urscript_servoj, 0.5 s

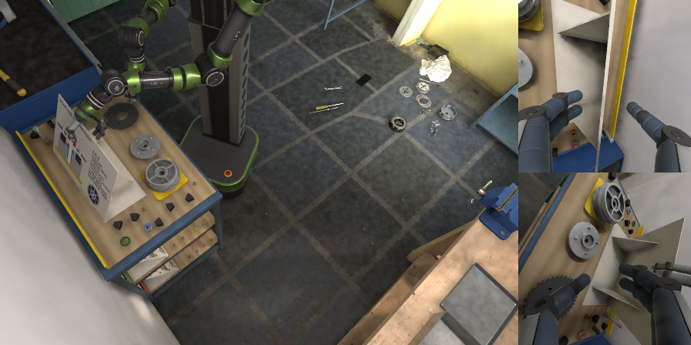R joints -9 -36 143 0 -100 1, 341 -180 1070, 72 11 -68, 68 10 73, 40, tips 0 -29 146, 12 28 147, -12 28 147. L joints -46 22 85 -23 -42 -156, 582 -233 1104, 41 -23 -88, 77 -44 47, 62, tips 0 40 146, 12 -39 146, -12 -39 146. Torso joints 794. Base. Camera 1023 498 2176, -44 -9 -89, -33 94 7
servoj([-0.1651, -0.6309, 2.4951, -0.0023, -1.7431, 0.0111]) # right
rq_move(174) # right
set_thumb([0.000, -0.029, 0.146]) # right
set_index([0.012, 0.028, 0.147]) # right
set_middle([-0.012, 0.028, 0.147]) # right
servoj([-0.8080, 0.3825, 1.4908, -0.4084, -0.7415, -2.7260]) # left
rq_move(129) # left
set_thumb([0.000, 0.040, 0.146]) # left
set_index([0.012, -0.039, 0.146]) # left
set_middle([-0.012, -0.039, 0.146]) # left
set_torso([0.794])
set_base([0.000, 0.000, 0.0000])

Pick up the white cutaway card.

servoj([-0.8052, 0.3803, 1.4307, -0.4546, -0.6548, -2.6673]) # left
set_thumb([0.000, 0.040, 0.145]) # left
set_base([0.000, 0.000, 0.0004])
